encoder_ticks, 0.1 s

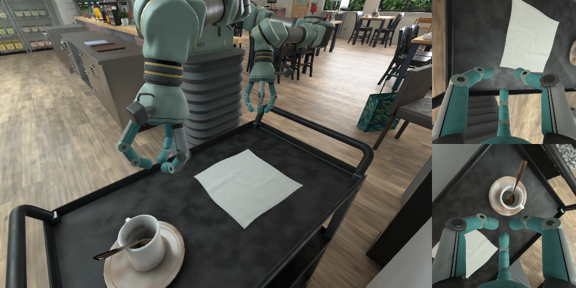R joints 100 -15 100 83 57 77 -104, 567 -465 1028, 12 -30 -95, -96 -27 -4, 22, tips 0 -19 132, 16 10 133, -16 10 133. L joints 81 20 -86 123 -146 97 26, 432 -34 964, 27 -30 -91, 62 -67 41, 43, tips 0 29 147, 26 -15 147, -25 -15 147. Torso joints 391. Camera 862 -554 1279, -65 49 -57, 62 79 -2
3191,1879,3182,2991,2698,2927,868,22,0,-19,132,16,10,133,-16,10,133,2968,2276,1065,3442,383,3155,2341,43,0,29,147,26,-15,147,-25,-15,147,391

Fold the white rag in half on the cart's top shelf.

3210,1879,3196,2976,2648,2983,874,22,0,-19,132,15,9,133,-17,10,133,2968,2276,1065,3442,383,3155,2341,43,0,29,147,26,-15,147,-26,-15,147,391
